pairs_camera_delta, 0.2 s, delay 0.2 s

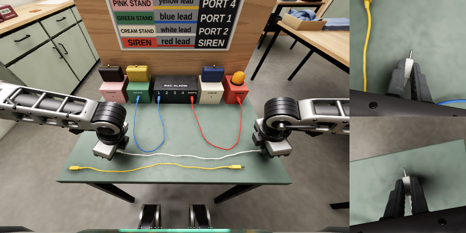R 319 117 450, 34 60 72, 2 77 -64, 11. L -216 117 452, -33 54 77, 22 -75 62, 11. Base. Head 0 50. Camera 446, 0 -64 -77

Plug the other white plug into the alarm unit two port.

R: position x=-7 y=-17 z=-15 rotation rx=+0.0 ry=-4.0 rz=-4.8 grip=-11 | L: position x=+7 y=-19 z=-14 rotation rx=+0.0 ry=+3.2 rz=+3.8 grip=-11
